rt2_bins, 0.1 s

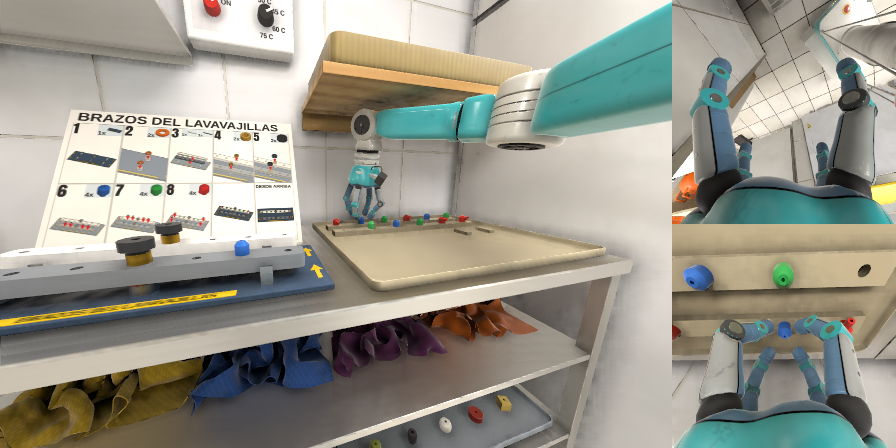R 604 -441 43, 16 -4 -99, 88 45 12, 34, tips 0 -24 123, 24 0 123, 0 24 123, -24 0 123. L 296 341 126, -1 0 -100, 0 -100 0, 126, tips 0 73 123, 73 0 123, 0 -73 123, -73 0 123. Base. Head -34 12. Camera 155 -52 136, 81 -55 -20, -56 -83 0

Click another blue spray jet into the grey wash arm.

0 128 128 124 131 137 128 186 128 128 128 128 128 128 128 128 128 128 128 128 128 128 128 128 128 128 0 128 128 128 128 128 128 128 128 128 128 128 128 128 128 128 128 128
